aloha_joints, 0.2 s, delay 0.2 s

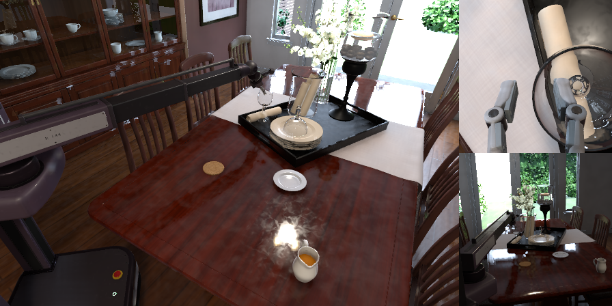R joints -32 303 303 0 -54 -153, 1071 632 181, 50 31 -81, 15 -95 -27, 32. Torso joints 599. Camera 609 -816 819, 15 80 -58, 98 -18 1
[-0.555, 0.303, 0.303, -0.004, -0.939, -2.665, 0.45, 0.599]

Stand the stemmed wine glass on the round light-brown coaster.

[-0.554, 0.303, 0.303, -0.001, -0.940, -2.672, 0.00, 0.599]
